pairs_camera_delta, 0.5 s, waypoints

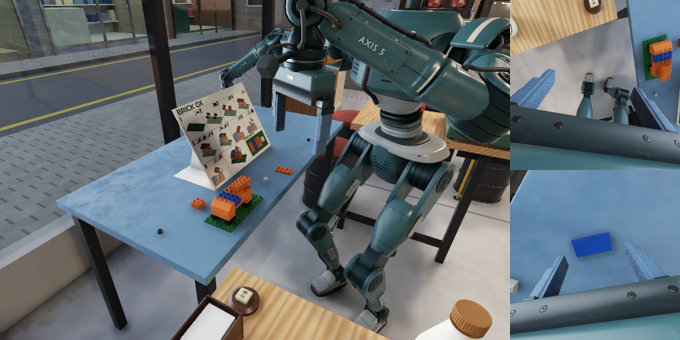R -132 -263 1499, 0 87 50, 89 -23 40, 84. L 78 -63 541, 0 86 50, -50 -44 75, 110. Base. Camera 575, 0 -86 -50

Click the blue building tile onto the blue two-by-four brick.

R: position x=-2 y=+7 z=+3 rotation rx=+0.0 ry=-0.1 rz=+0.0 grip=-7 | L: position x=+0 y=+0 z=+0
